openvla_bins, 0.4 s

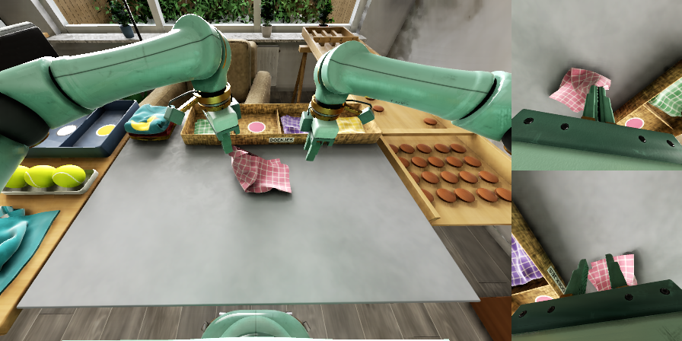R 150 -53 476, -2 63 78, -7 78 -62, 31. L -73 -60 435, 6 62 78, -45 -68 57, 1. Base. Head 0 52. Camera 1206, 0 -62 -78

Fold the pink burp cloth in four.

105 129 139 129 134 128 72 115 134 133 132 162 164 5 128 128 128 128 128
